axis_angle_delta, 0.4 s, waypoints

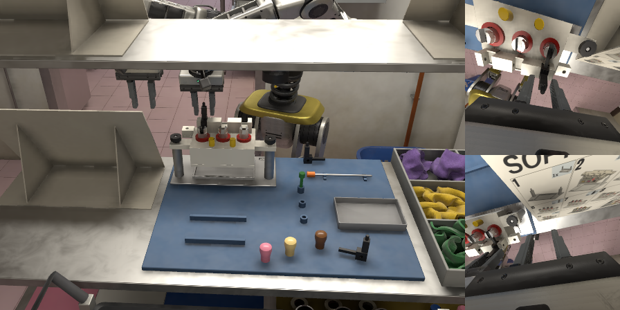R 493 -205 1111, 0 0 -100, 34 -94 0, 36. L 400 -78 1070, -13 -4 -99, 35 -94 0, 32. Base. Camera 1380 448 1637, -77 -35 -54, -40 91 -2

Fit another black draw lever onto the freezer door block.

right position: 0.0 0.0 0.0
left position: 0.1 0.6 4.5; rotation: -0.08 -0.04 -1.00 1.4
base: 0.0 0.0 0.0
